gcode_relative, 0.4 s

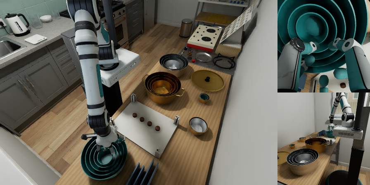R 394 -347 123, 0 0 -100, 16 99 0, 39, tips 0 -28 147, 28 -9 147, 16 22 108, -16 22 108, -27 -9 147. Base. Camera 706 -472 835, -43 52 -74, 79 61 -3

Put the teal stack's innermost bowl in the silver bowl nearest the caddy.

G91 G1 X-0.4 Y0.6 Z-9.7 A3.6 B-0.5 C0.0 S39.0
